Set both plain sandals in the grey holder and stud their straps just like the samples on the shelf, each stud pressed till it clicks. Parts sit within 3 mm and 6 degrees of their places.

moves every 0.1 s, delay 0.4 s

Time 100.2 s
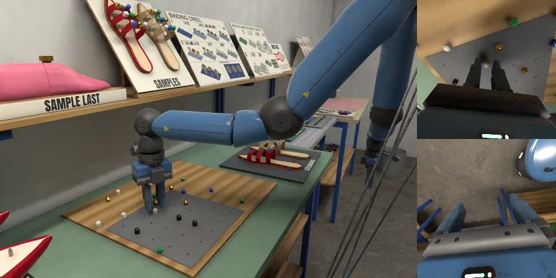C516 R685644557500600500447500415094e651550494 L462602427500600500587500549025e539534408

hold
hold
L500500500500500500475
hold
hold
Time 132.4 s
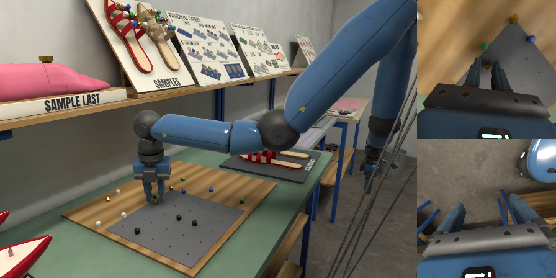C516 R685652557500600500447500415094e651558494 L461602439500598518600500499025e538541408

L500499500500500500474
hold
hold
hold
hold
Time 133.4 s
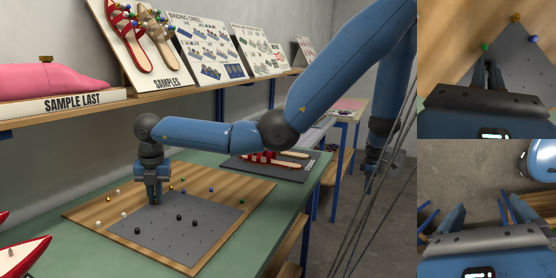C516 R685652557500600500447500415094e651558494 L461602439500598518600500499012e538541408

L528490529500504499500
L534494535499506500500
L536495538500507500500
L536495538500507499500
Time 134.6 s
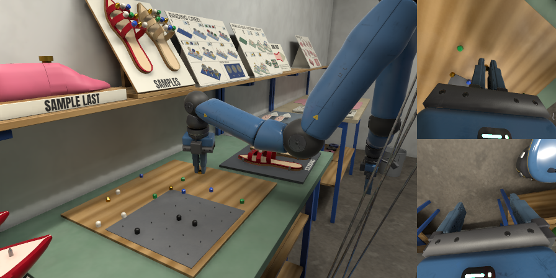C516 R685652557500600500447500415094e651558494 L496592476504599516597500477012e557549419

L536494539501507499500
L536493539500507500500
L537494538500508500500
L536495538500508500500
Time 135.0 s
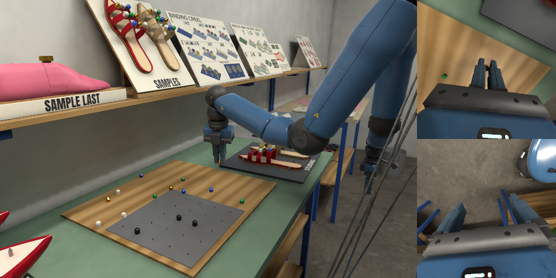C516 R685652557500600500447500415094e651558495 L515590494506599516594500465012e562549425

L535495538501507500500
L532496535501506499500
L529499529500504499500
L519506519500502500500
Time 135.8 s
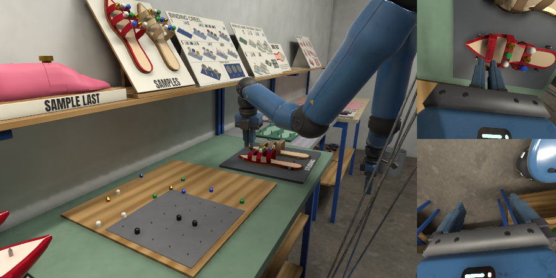C516 R685652557500600500447500415094e651558494 L541589522509599514587499450012e568543442

hold
L501502498
L501505497
L500506498
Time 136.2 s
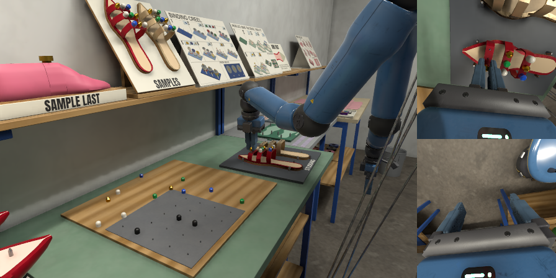C516 R685652557500600500447500415094e651558494 L542590523509599514587500450012e569542442

L499505499
L499504500
L500505500
hold
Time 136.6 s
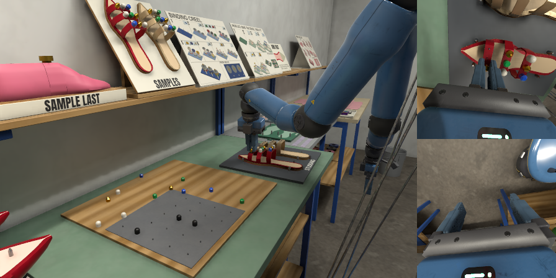C516 R685652557500600500447500415094e651558495 L542592522509599514587500450012e569543441

R500500500 L499504499
L499502499
L498501500
L498500500
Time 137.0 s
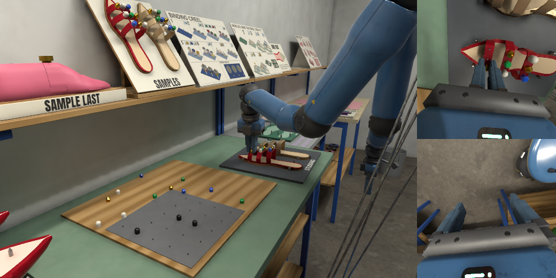C516 R686652557500600500447500415094e651558495 L542592522509599515587500450012e569543441

hold
hold
L499500500500500500514
L499500500500500500513
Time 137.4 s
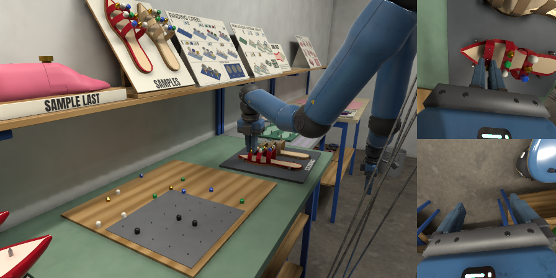C516 R686652557500600500447500415094e651558494 L542592522509599514587500450012e569543441

hold
hold
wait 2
L500498499
L499489498
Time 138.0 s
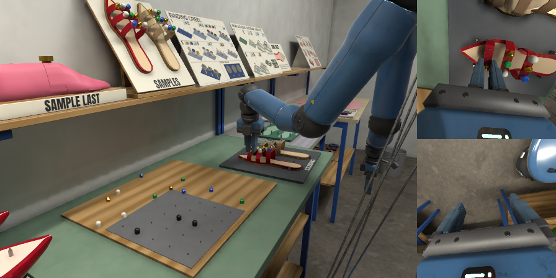C516 R685652557500600500447500415094e651558494 L541593522509599515587499450026e569543441

L495480494
L483482483500497500500
L470491472501494500500
L463499465501490499500
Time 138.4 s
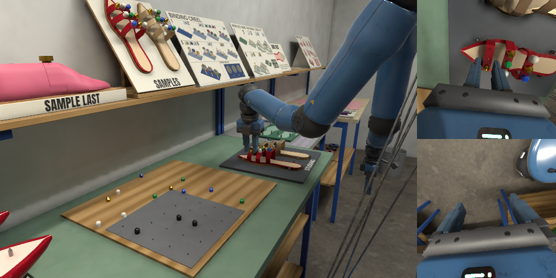C516 R686652557500600500447500415094e651558494 L541591522509599515587500450025e569543441

L461503463501486499500
L461505462501484499500
L462505463502483499500
L460504463502483500500
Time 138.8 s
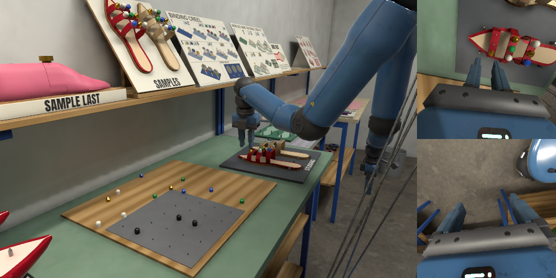C516 R686652557500600500447500415094e651558495 L532586513508598516590500456025e565546435

L459503462501483500500
L460503463501484500500
L462504464501484500500
L462504464501484501500
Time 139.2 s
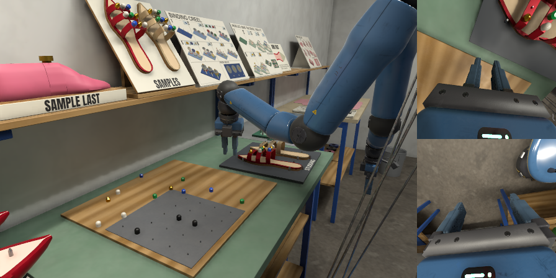C516 R686652557500600500447500415094e651558494 L515588497505598521598499479025e562549425

L461503463502483501500
L461503462502483501500
L460504461501484501500
L460504461501484501500
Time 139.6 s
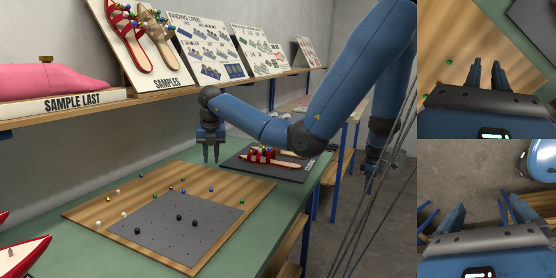C516 R686652557500600500447500415094e651558495 L497589481500597523600499504025e558550418

L461503461502483501500
L461503462502483501500
L460504461501484501500
L461504461501484501500
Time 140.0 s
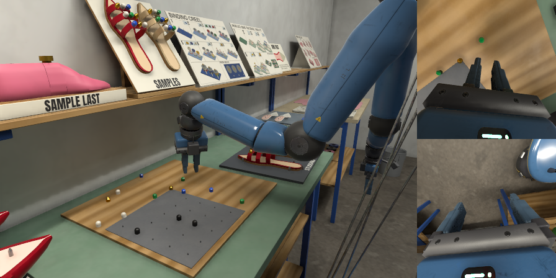C516 R686652557500600500447500415094e651558495 L480591464493597525596499529025e553549413

L461503461501483502500
L461503461501483502500
L461503462501484502500
L461503462501484502500
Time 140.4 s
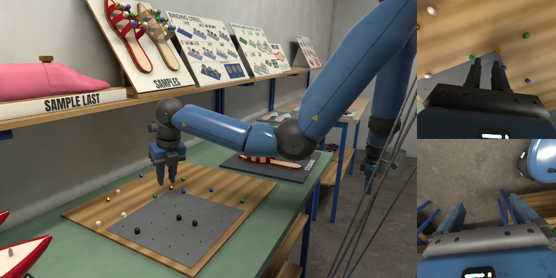C516 R686652557500600500447500415094e651558494 L462593447486596525586499552025e545546408

L461504462501483502500
L463503464501484502500
L467502467500487501500
L476503476500491501500
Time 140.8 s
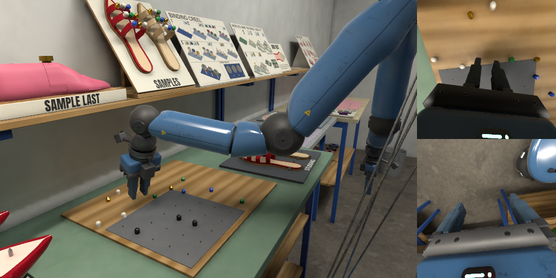C516 R686652557500600500447500415094e651558494 L445594430478595523570499571025e535540403

L485505486500495501500
L493504495
hold
hold
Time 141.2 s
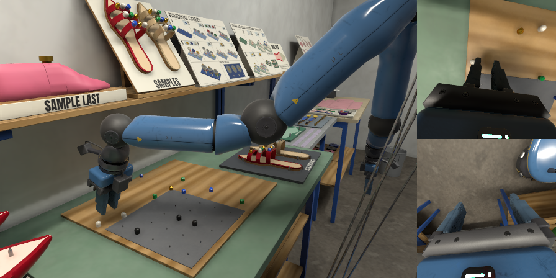C516 R685652557500600500447500415094e651558494 L430596415472594519553499585025e525531399

hold
L501505499
L501510499
L501511499
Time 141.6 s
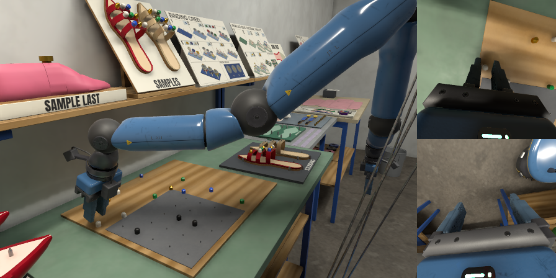C516 R686652557500600500447500415094e651558494 L427597412471594518551499586025e523529398

L501510500
hold
L500501500
hold
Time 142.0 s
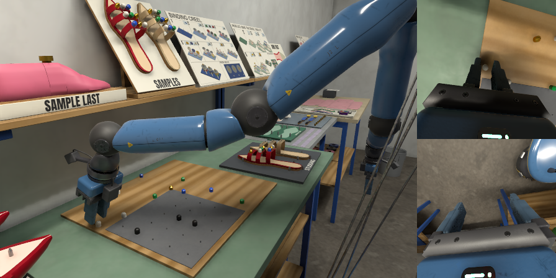C516 R686652557500600500447500415094e651558494 L427601412471594518551499586025e522529398

hold
L500500500500499500475
hold
hold
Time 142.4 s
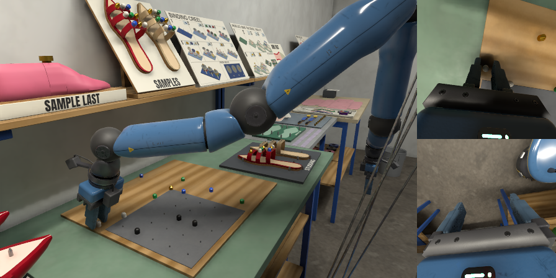C516 R686652557500600500447500415094e651558494 L427602412471594518551499586025e522528398

hold
hold
hold
L501498500
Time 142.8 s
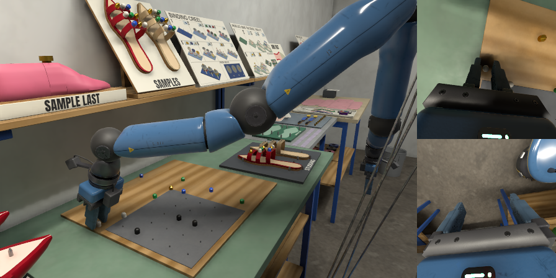C516 R686652557500600500447500415094e651558494 L427602412471594517550499587012e522528398

L503490503
L507483508500501500500
L518484518500504500500
L528489528500508500500
L534493535500512500500
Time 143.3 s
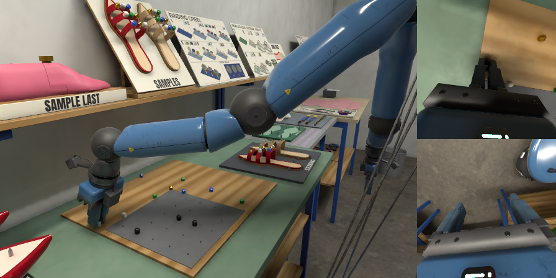C516 R685652557500600500447500415094e651558494 L428601413471594517550499587012e523530398

L537494539500514500500
L539496539500515499500
L539496538500516499500
L538496538501516500500
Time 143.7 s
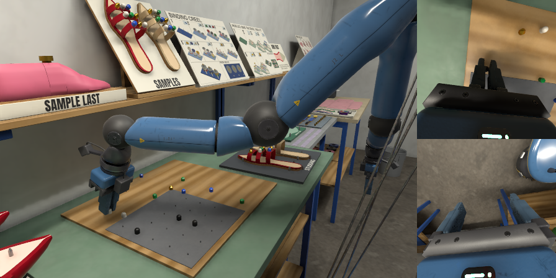C516 R686652557500600500447500415094e651558494 L438595423472594520559500580012e534539402

L538497539501516500500
L539496538500516499500
L539495537500516499500
L539496538500516499500
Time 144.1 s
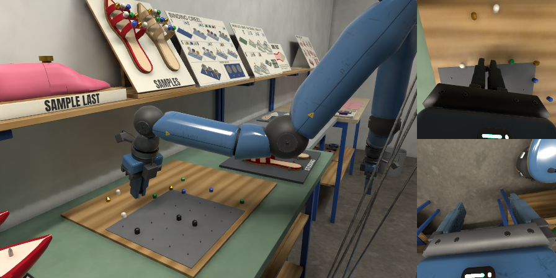C516 R686652557500600500447500415094e651558494 L453593438477594525574500567012e546546406

L538497539501516500500
L538497539501516500500
L538496537500515499500
L537496537500515499500
